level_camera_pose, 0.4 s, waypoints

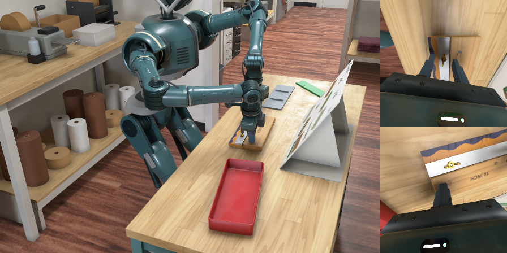R 200 722 1286, 9 97 24, 35 -26 90, 0. L 224 711 1469, 0 100 0, 81 0 -59, 42. Base. Camera 760, -1 46 89, 100 3 0
R550681571509597524535474590000 L556678617500600500581500441042 B500500500

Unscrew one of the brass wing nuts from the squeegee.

L556678617500600500544500410042
